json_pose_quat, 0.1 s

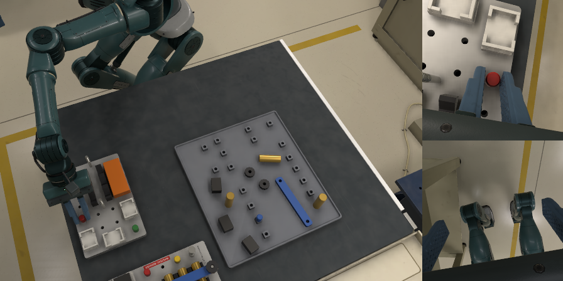R 416 -29 228, 0 0 -100, 0 -100 0, 110. L 528 582 32, 15 54 -83, 96 -27 0, 19. Base. Camera 516 1039 1034, -35 -37 -86, -77 63 4
{"right": {"position": [0.416, -0.029, 0.228], "rotation": [0.000, -1.000, 0.000, 0.000], "gripper": 0.110}, "left": {"position": [0.528, 0.582, 0.032], "rotation": [0.177, -0.763, -0.578, -0.231], "gripper": 0.019}, "base": [0.000, 0.000, 0.000]}

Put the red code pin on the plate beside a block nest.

{"left": {"rotation": [0.176, -0.763, -0.578, -0.231], "gripper": 0.028}}
